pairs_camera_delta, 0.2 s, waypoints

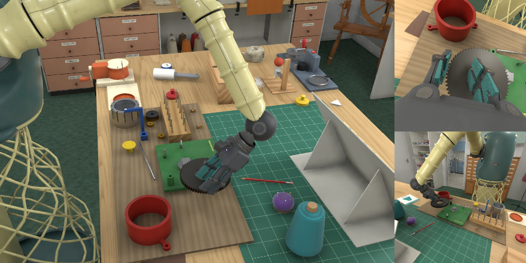R 29 145 1173, -63 70 33, -21 -57 80, 47. Base. Camera 919, 0 -81 -58

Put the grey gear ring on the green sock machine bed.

position x=-13 y=-15 z=+18 rotation rx=+1.1 ry=-0.2 rz=+0.3 grip=-11 | base forward=+0 left=+0 turn_left=+0.0
